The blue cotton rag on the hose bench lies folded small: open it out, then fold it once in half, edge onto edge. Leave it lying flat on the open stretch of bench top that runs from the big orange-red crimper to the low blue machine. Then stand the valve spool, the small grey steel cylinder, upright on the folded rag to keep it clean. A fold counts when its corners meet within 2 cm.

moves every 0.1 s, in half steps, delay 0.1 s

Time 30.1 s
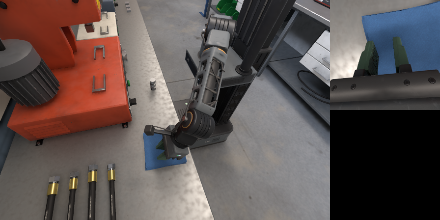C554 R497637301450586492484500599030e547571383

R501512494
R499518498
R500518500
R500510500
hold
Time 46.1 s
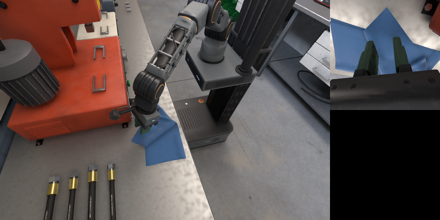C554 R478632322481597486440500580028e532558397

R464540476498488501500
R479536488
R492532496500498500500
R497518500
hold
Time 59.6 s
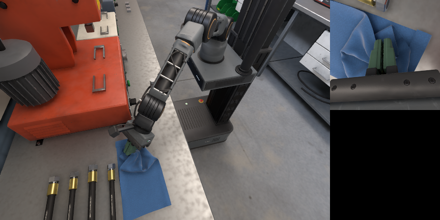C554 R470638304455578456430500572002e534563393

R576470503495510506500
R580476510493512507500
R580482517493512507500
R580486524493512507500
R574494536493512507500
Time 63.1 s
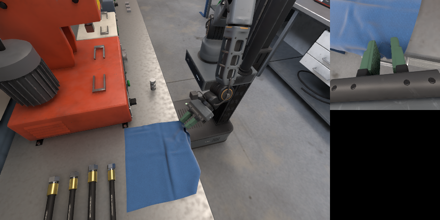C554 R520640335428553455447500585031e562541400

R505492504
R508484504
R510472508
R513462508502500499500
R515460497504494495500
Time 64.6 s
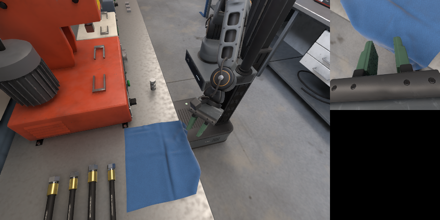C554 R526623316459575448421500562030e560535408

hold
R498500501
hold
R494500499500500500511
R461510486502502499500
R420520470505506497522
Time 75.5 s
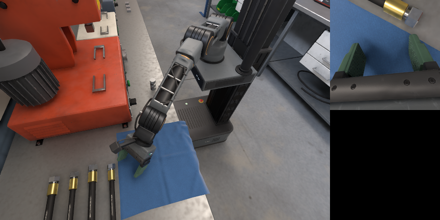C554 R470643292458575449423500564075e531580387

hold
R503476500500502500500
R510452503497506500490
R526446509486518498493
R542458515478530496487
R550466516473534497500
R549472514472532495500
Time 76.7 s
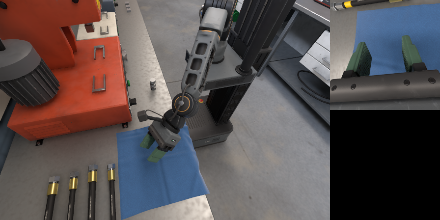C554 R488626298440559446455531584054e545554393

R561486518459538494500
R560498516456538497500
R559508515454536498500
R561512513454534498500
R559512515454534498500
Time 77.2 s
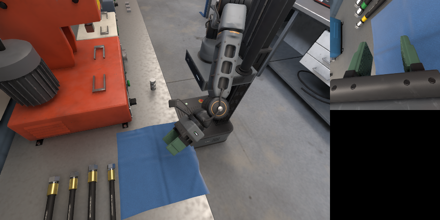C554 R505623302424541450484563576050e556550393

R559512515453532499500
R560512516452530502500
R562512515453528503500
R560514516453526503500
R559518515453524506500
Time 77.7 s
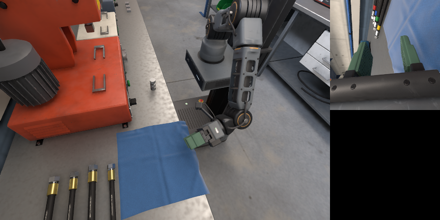C554 R521626306411521461502590544050e567557387

R554528514454522508500
R548550513459518507500
R536564509467514506500
R522564504479508505500
R508556501488504504500
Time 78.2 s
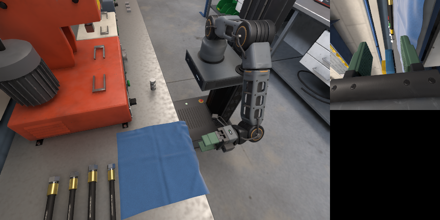C554 R534637310404503473501600506050e577572380

R498548501
R494538499
hold
hold
hold
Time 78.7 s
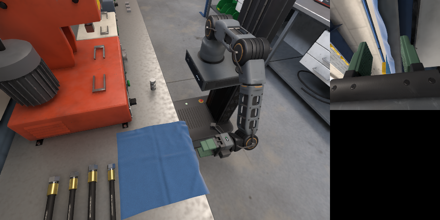C554 R535648310403500475500600500050e577583377

hold
R489500498500500500497
R479498495500500500495
R474496491499500498505
R476494490499500498504
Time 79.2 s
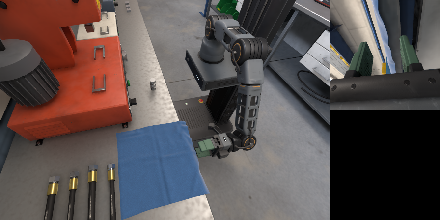C554 R532647309403500475500600500045e576583377

R477494492
R478496493
R485498496
hold
hold
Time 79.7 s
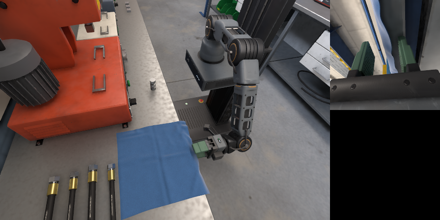C554 R527646307403500475501600500042e573584377

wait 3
R500500500500500500460
R500500500500500500460
R500500500500500500460
hold
hold
R500500500500500500465
hold
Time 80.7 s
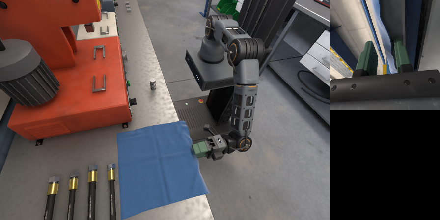C554 R527646307403500475500600500026e573584377

hold
hold
hold
hold
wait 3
R500494500504500485500
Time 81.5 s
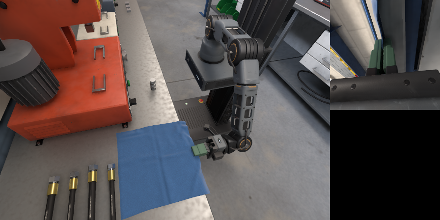C554 R527646307403500475500600500002e573584377

R500486500508500473500
R498482501507500465500
R497484500509502464500
R497486500509502464500
R497488500509500464500
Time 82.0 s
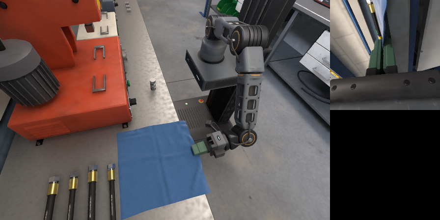C554 R527644307406524476523597506002e572572380

R496490501509500464500
R496492498510500466500
R496496498510500466500
R494498499507500465500
R494498499507500465500
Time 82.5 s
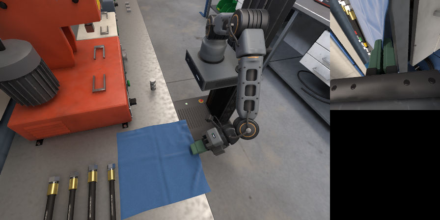C554 R526641307420557481555582514002e567561384

R494496499509500464500
R494498499509500464500
R493498500507500465500
R493500500507498465500
R492500499509498464500
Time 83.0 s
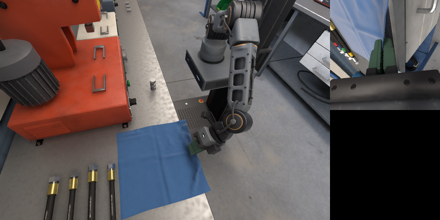C554 R525641307440579485576562519002e562558386

R490500497510500466500
R489502498510500466500
R487504499509500464500
R486502498507500465500
R485504496507500468500
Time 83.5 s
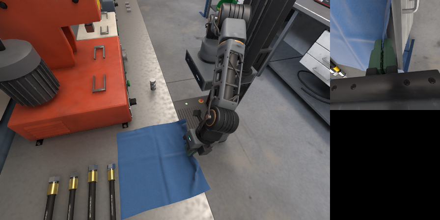C554 R522641306472596493593529524002e553563386

R482504495507500471500
R478504496505500479500
R472504495502500489500
R468506493
R468506493
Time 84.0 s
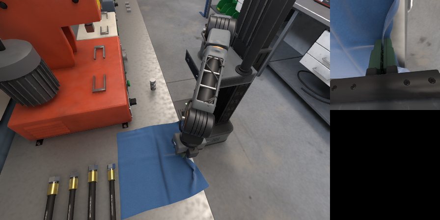C554 R516642304490599497596510524002e546572383

R480504497
hold
hold
hold
hold
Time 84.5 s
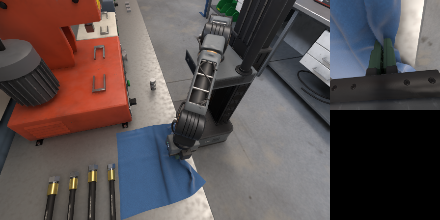C554 R512643303490599497596511524002e544575383

R462496509500500503500
R423492520499500506500
R404490526499500506500
R414490524499500506500
R447494515
R484498502500500503500
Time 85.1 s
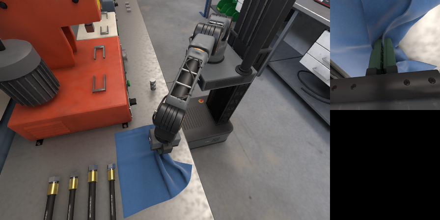C554 R495641308486599497596515524002e537577385

R517500483497500510500
R537500469497500517500
R544500465497500520500
R542502463494500519500
R541502464494500519500
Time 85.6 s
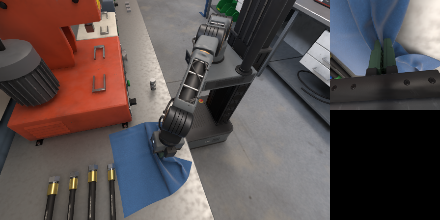C554 R500641302474596494593527524002e543577383

R542500463494500519500
R542500463497500520500
R539500465495500518500
R524502478496500512500
hold
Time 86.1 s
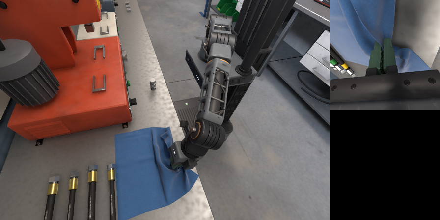C554 R510641293459591490588542523002e550581379

hold
R500498500
hold
R501500502
R508498511500500497500
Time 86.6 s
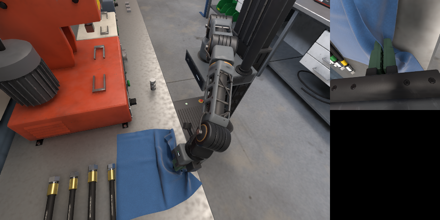C554 R511641292457590490587544522002e551582379

R516498523501500494500
R522496528501500494500
R523498530501500494500
R522498528501500494500
R520498528
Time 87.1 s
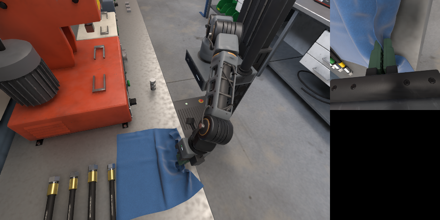C554 R516641299461592490589540523002e553568383

R521498522499500508500
R519498516495500521500
R518498512493500529500
R517500510491500533500
R519500509491500536500
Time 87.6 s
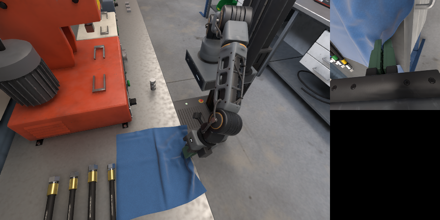C554 R521641304448584487582553521002e559560386

R517498507491500536500
R516498506491500536500
R513500505491502536500
R511502505492502537500
R510504503491500536500
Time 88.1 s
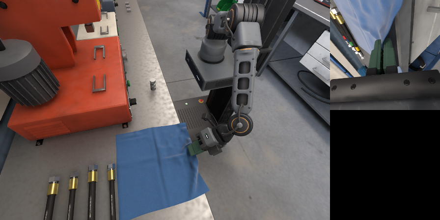C554 R525640306424562481560579515002e567562384

R510504503491500536500
R510504503491500536500
R508504501491500536500
R507504503491500536500
R507508503491500536500
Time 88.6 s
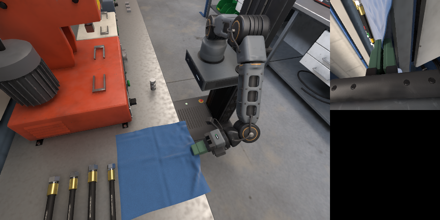C554 R527642306409535477534594509002e571568381

R507514503491500536500
R506518501491500533500
R503520500492500530500
R500512500495502521500
hold
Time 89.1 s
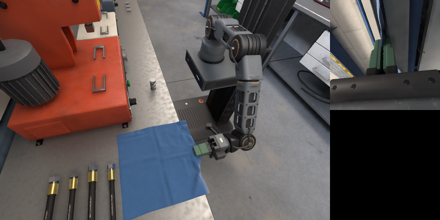C554 R528646306403502475502600501002e573584377

hold
R500500503
hold
hold
R500500500
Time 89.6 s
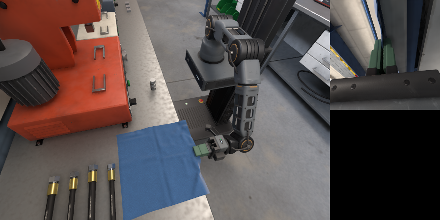C554 R528646306403500476500600500002e573584377

R500500500500500500514
R500502500500500500506
R500502500500500500509
hold
R499500498
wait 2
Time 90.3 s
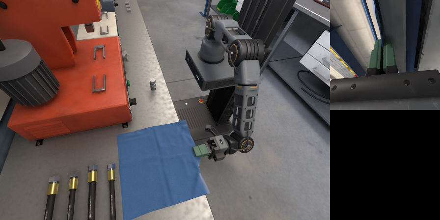C554 R528646306403500476500600500006e573584377

hold
R500500500500500500505
hold
R501502494
R501502487
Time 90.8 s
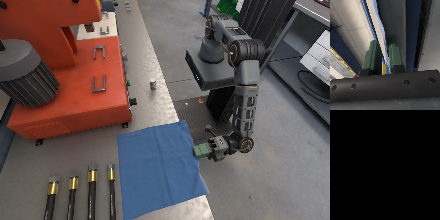C554 R528646306403500476500600500016e573585377

R502502479
R503502476500498500500
R505502472
R507500471500496500500
R508500470500496500500
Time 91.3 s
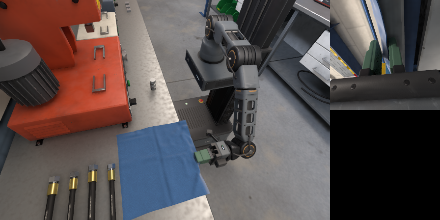C554 R529647300403500475500600500016e574590376

R508498470500496500500
R508498470500494500500
R507500471
R507500471500496500500
R509500471500494500500
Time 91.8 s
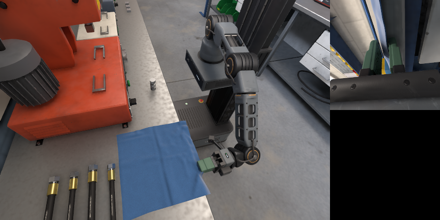C554 R531647291404500471500600500016e574598375

R509498474
R506498484
R503500493500498500500
hold
hold
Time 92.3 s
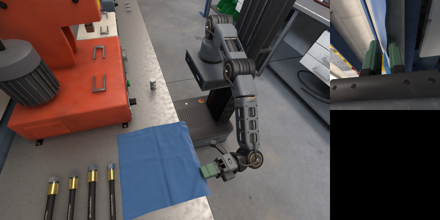C554 R533647287405500468500600500016e575604376

hold
hold
R498498501500500500484
hold
R500498500
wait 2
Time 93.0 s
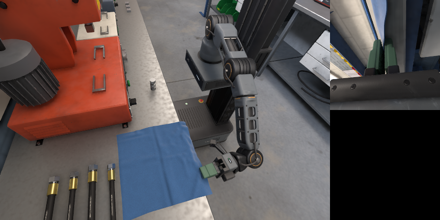C554 R533646287405500468500600501002e575604376

hold
hold
R499492498497500485500
R497486500495500472500
R497480500495500465500
R500482500496500463500
